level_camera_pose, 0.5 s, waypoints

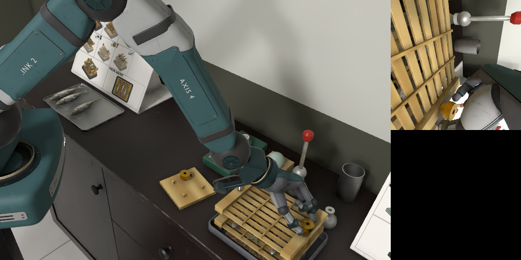R 232 634 533, 45 69 -56, 69 13 71, 23, tips 15 21 124, 15 74 125, 6 43 74. Base. Camera 1597, 0 60 80, 100 -1 0
R558659383545569444569513571023t500500500i500500500m500500500 B500500500

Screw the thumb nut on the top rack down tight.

R558659383545569444569513571017t500504500i500495500m500500499
